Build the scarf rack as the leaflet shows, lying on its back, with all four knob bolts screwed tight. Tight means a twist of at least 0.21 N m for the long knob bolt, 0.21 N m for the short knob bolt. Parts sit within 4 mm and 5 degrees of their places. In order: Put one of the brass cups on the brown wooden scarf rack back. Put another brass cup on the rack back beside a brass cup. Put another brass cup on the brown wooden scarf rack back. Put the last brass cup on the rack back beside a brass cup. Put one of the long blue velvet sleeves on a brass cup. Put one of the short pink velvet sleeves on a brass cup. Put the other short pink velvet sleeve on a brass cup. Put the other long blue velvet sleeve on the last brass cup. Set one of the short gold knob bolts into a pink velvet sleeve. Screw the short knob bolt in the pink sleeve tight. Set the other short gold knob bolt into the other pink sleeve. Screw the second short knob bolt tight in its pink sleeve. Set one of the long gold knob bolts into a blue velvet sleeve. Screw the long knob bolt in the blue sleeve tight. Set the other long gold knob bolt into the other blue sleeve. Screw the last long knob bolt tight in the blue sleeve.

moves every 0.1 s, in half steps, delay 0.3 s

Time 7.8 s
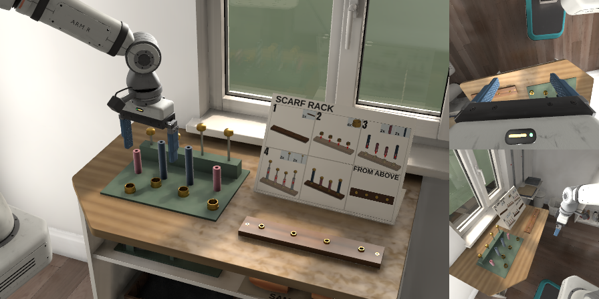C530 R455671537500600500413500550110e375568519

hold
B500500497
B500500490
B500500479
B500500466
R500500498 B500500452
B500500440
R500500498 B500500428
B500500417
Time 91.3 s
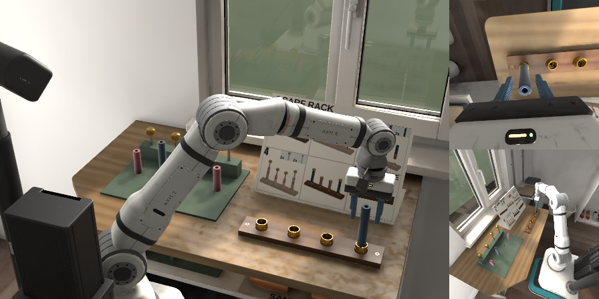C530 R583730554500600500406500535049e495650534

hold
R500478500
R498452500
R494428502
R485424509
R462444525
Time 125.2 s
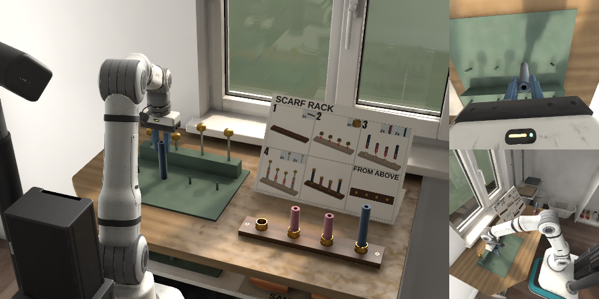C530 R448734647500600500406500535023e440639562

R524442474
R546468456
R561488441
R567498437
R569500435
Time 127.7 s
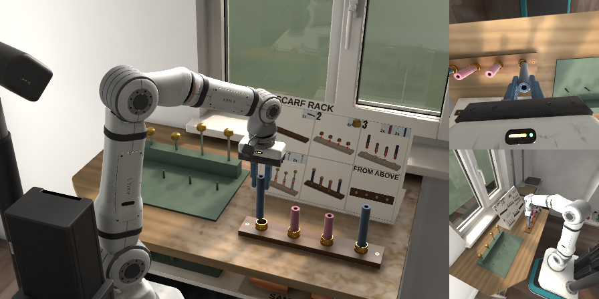C530 R520723579499600500406499535023e449631529

hold
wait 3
R500504502
R500506504
hold
hold
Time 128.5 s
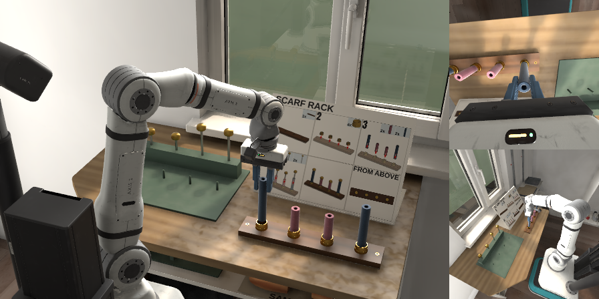C530 R520724579500600500406500535023e449631530

hold
R500502500
R500506500
R500508500
R500508500
R500508500
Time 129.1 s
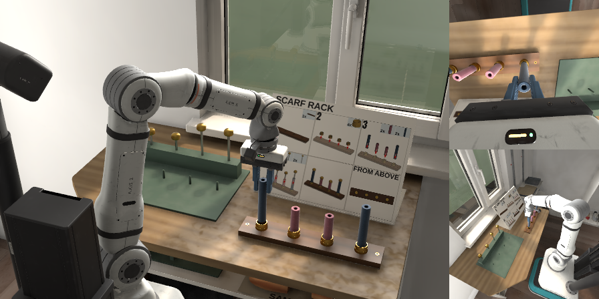C530 R520725579500600500406500535023e450631530

R500508502
R500506502
R500506500
R498506500
R500506500
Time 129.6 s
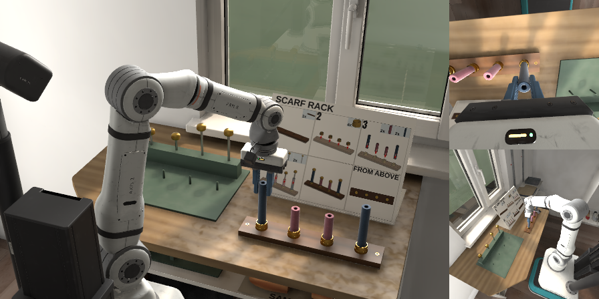C530 R520727580500600500406500535023e451631531

R500506500
R500508498
R500508498
R500510500
R500500500
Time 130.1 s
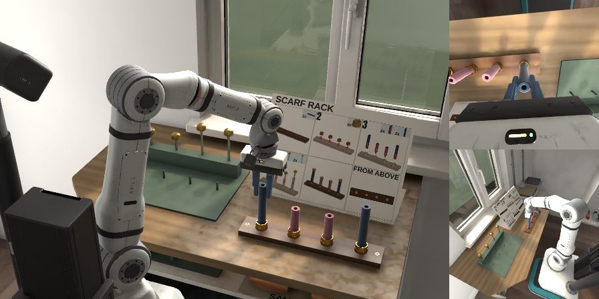C530 R520729580500600500406500535023e451631531

hold
hold
hold
hold
hold
R500500500500500500523
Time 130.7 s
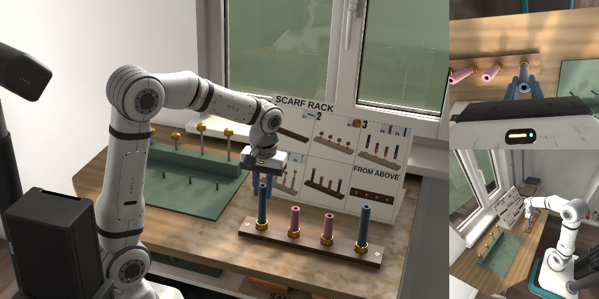C530 R520729580500600500406500535023e451631531

hold
hold
hold
hold
hold
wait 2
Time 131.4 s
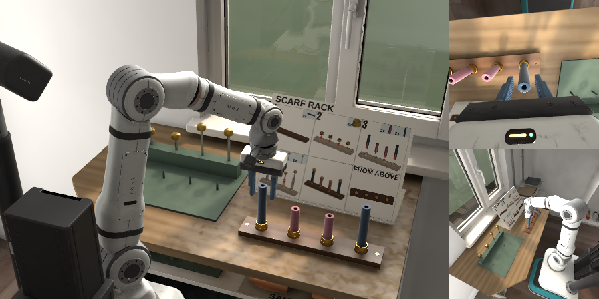C530 R520729580500600500406500535046e451631531

R500476500500500500509
R498452500
R493432507
R484430519
R465452539
R447478558
R436496573
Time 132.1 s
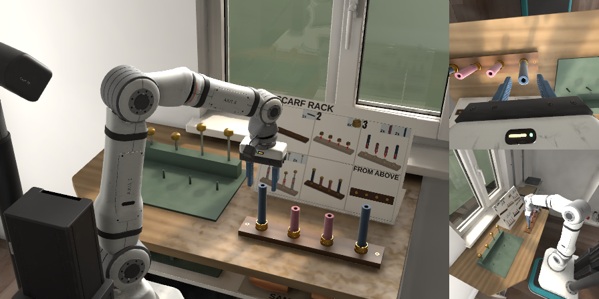C530 R520720580500600500406500535055e448631529

R432502577
R430502577
R432502577
R431502579
R429504581
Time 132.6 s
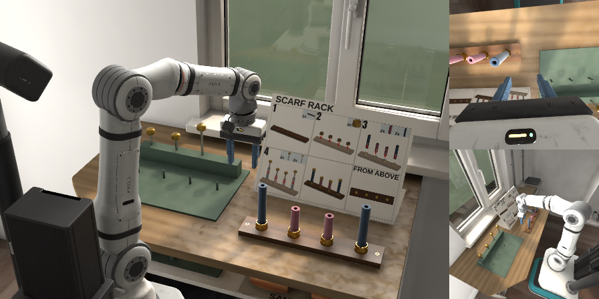C530 R504714598500600499406500535055e445631531

R429506581
R429510579
R429508579
R429504579
R431504579
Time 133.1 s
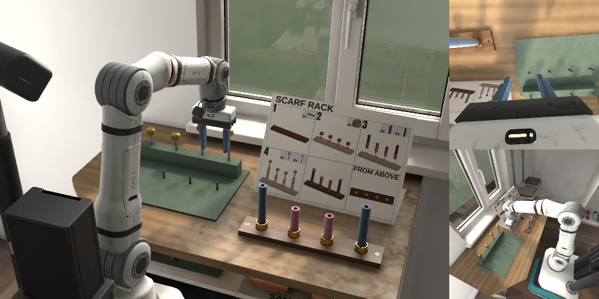C530 R487715617500600499406500535055e445632538

R431506581
R431508581
R435510581
R453520582
R471532584
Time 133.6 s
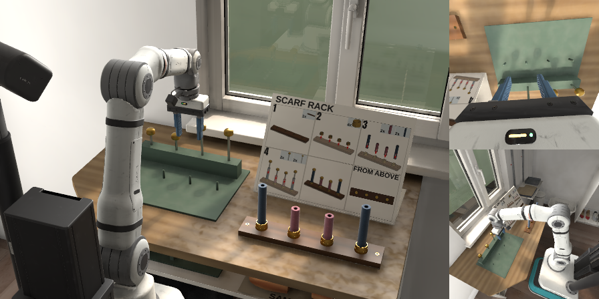C530 R466716640500600499406500535055e444636554

R487540581
R496540570
R502530552
R501518534
R499508518
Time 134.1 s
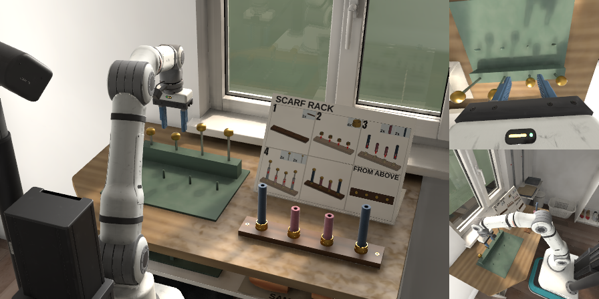C530 R457722660500600499406500535055e443644570

hold
hold
hold
hold
hold
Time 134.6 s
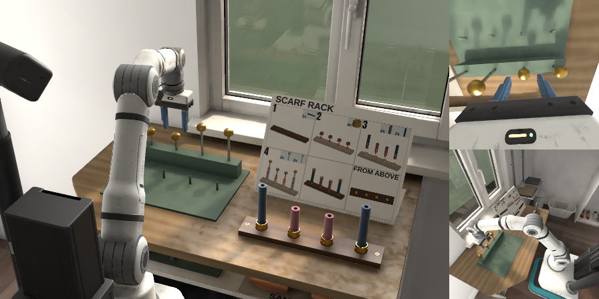C530 R457727669500600500406500535055e444649579

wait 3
R500510500
R500524500
R500542500
R498550502
R498538500
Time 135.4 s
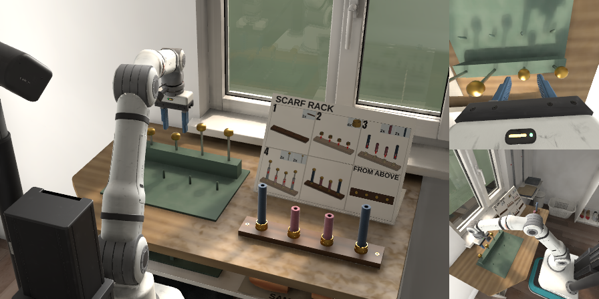C530 R457730669500600500406500535055e444649579

R500522500
hold
hold
hold
hold
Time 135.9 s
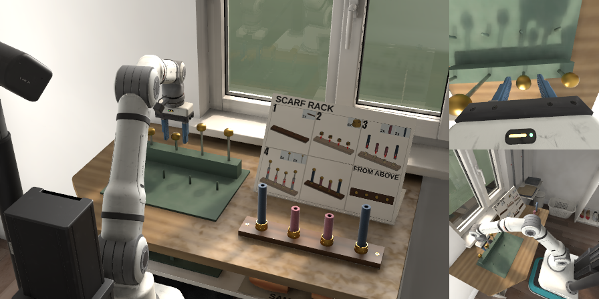C530 R457738669500600500406500535055e444651581

hold
R500500500500500500460
R500500498500500500460
R502500498500500500460
R502498498500500500460
R500500500500500500460
R500500500500500500466
hold
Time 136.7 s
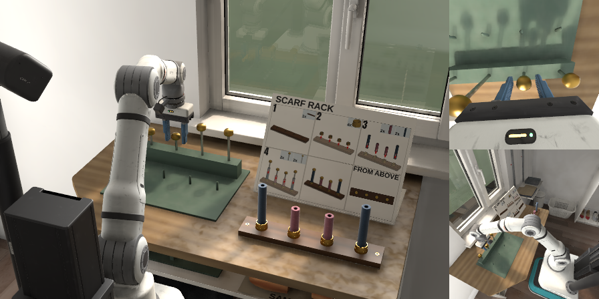C530 R457738669500600500406500535043e444651581

hold
hold
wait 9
R500480500
R500456500
R500426500
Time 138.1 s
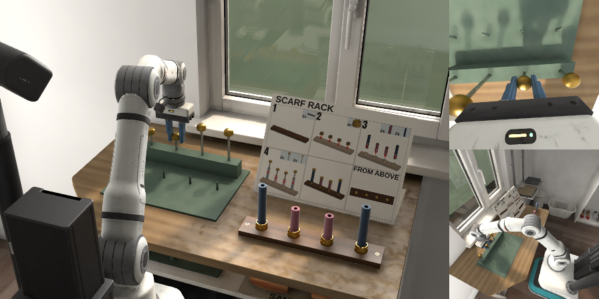C530 R457738669500600500406500535029e444651581

R502410496
R512414481
R521428464
R535450443
R544466429
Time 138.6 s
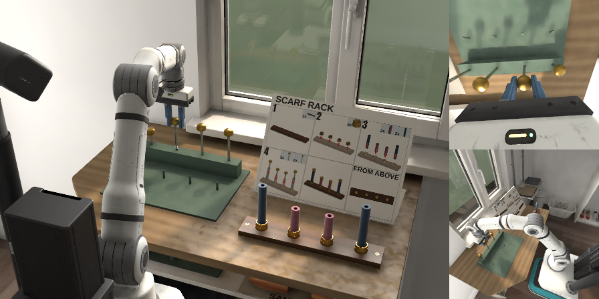C530 R458720667500600500406500535029e444647576

R547472422
R545470419
R545470417
R547474418
R552480424
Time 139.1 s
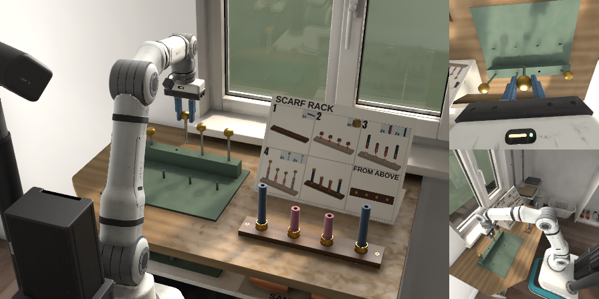C530 R468710651499600500406499535029e446640563

R559486435
R569492439
R575496442
R577496442
R577498444
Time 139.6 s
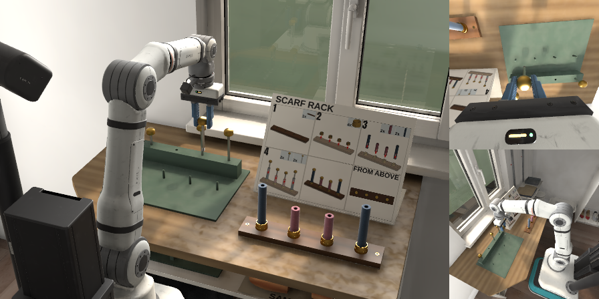C530 R484705629499600500406499535029e447633545

R577498444
R579496442
R579496440
R577496442
R579496444
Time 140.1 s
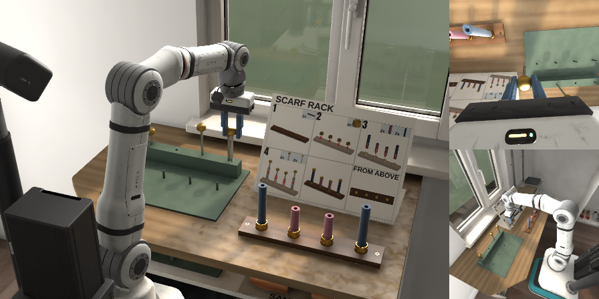C530 R505705613499600500406499535029e450633540

R581496446
R581498444
R579500440
R579500440
R579500442
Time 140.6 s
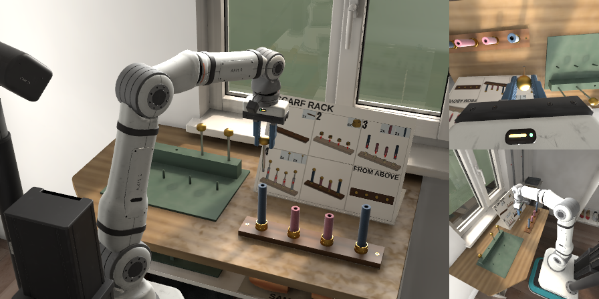C530 R524704600499600500406499535029e455633538

R577502440
R571506436
R564508431
R558510426
R556510430
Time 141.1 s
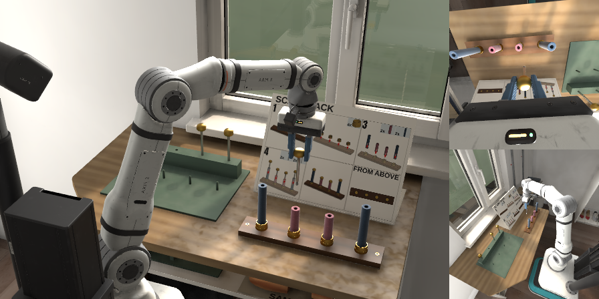C530 R545704583499600500406499535029e465635537

R551510442
R537508459
R522504472
R509500485
hold
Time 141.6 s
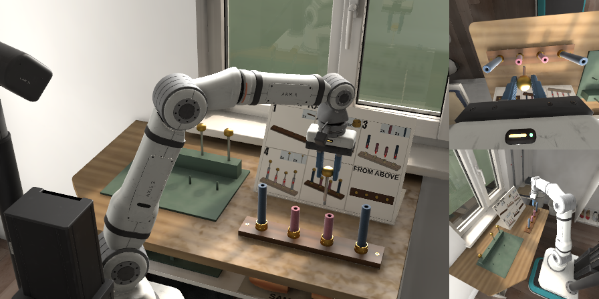C530 R561707565499600500406499535029e474638534

hold
hold
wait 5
R500508500
R500516498
R500518498
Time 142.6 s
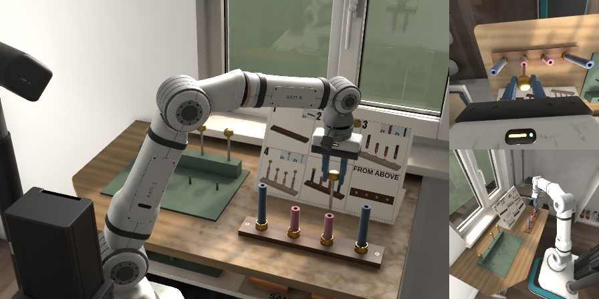C530 R562708563500600500406500535029e475639533

R500514498
R500508500
hold
R498500500
hold
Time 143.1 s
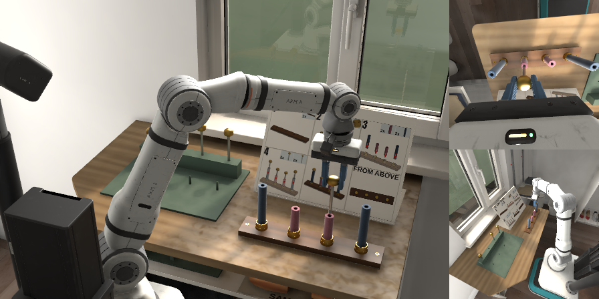C530 R562712563500600500406500535029e475639533

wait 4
R500502498
R500506498
R500506500
R500504500
R500504500
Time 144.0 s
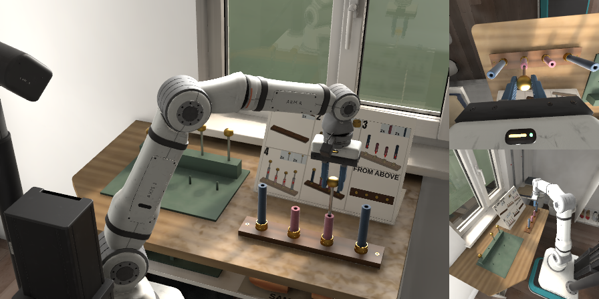C530 R562712563500600500406500535029e475639533

R500506498
R500506498
R500508500
R500510500
R500510500
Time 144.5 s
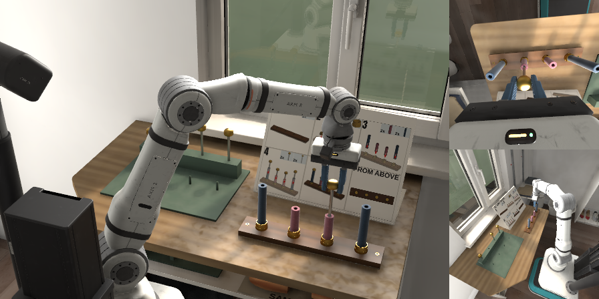C530 R562714563500600500406500535029e476639533

R500510498
R500510498
R500510500
R498510500
R498510502
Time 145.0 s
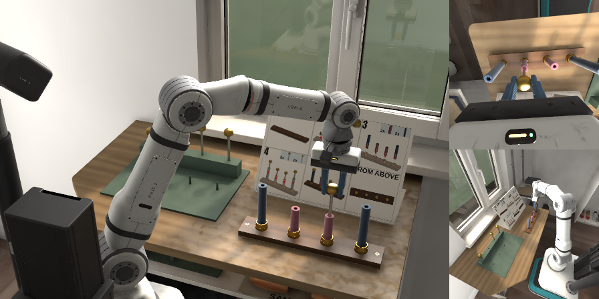C530 R562717562500600500406500535029e476639534

R500510502
R500510500
R500510500
R500510500
R500512500
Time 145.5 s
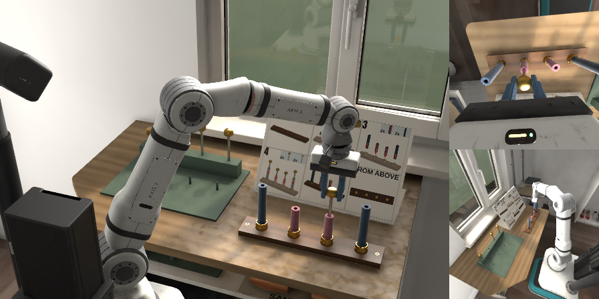C530 R562720563500600500406500535029e477639534

R498512500
R498510500
R500510502
R500510502
R500510500
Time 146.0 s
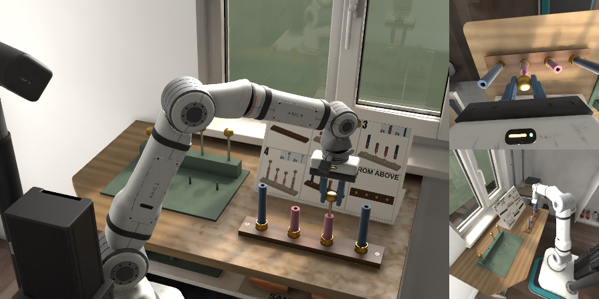C530 R562724563500600500406500535029e477640534

R500508500
R500510500
R500510500
R500510500
R500510500
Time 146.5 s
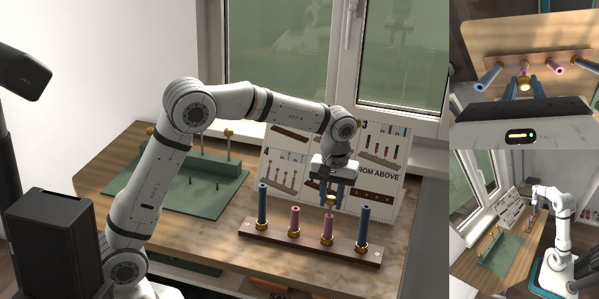C530 R562727563500600500406500535029e478640534

R500510500
R500508500
R500506500
R500506500
R500506500
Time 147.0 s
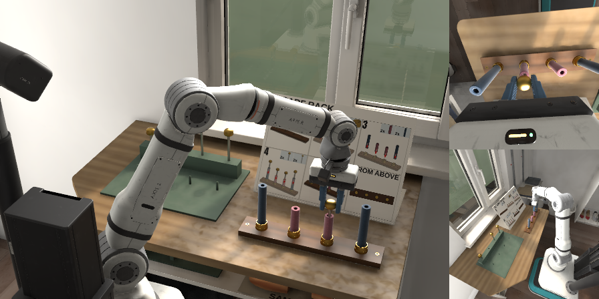C530 R562730563500600500406500535029e479641535

R498504500
R500504500
R500504500
R500506500
R500506500
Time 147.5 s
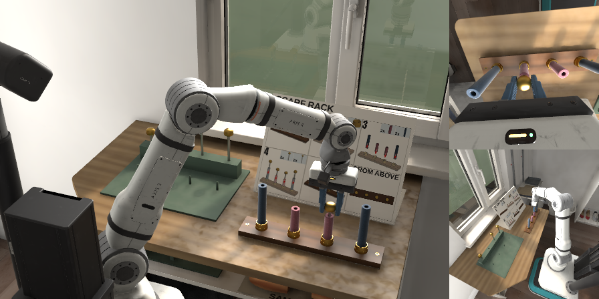C530 R562731563500600500406500535029e480641535

R500506500
R500504500
R500504500
R500504500
R500504500
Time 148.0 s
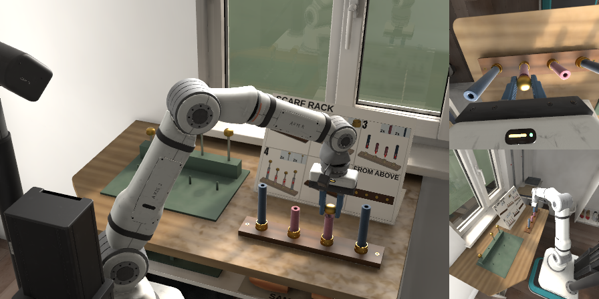C530 R562733563500600500406500535029e480641535

R500504498
R500504498
R500504498
R500504500
R500498498
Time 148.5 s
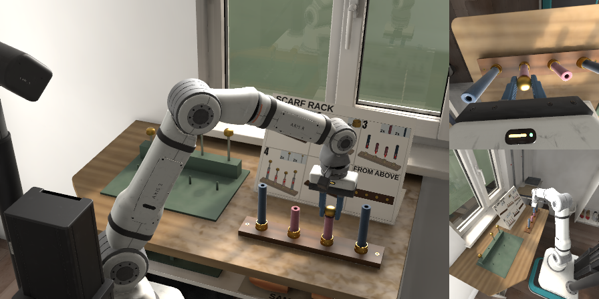C530 R562734563500600500406500535029e481641535

hold
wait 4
R500498498500500500505
hold
hold
hold
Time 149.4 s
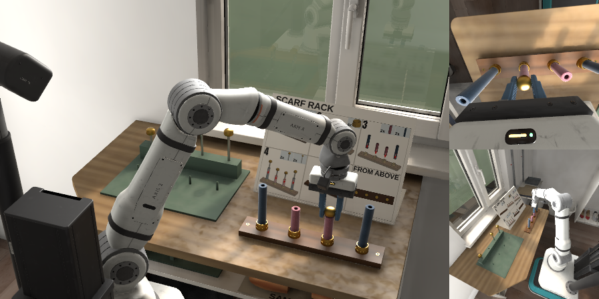C530 R562735563500600500406500535029e481642535

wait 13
R500498498500506500500
R500498498500518500500
R500498498500528500500
R500498498500532500500
R500498498500532500500
